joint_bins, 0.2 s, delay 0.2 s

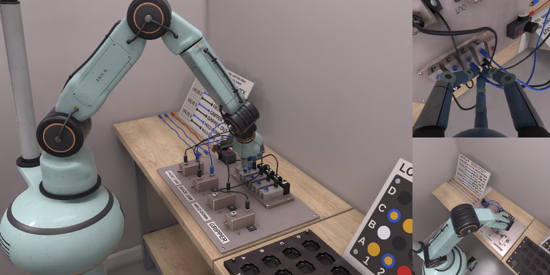R joints 34 31 111 64 39 -116, 501 -173 121, 46 34 -82, 73 39 57, 7, tips 0 -15 146, 9 5 147, -9 4 147. Torso joints 318. Camera -279 -1015 755, 53 73 -44, 81 -59 -2

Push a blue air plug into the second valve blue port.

131 131 129 142 134 112 9 128 128 128 128 128 128 128 128 128 128
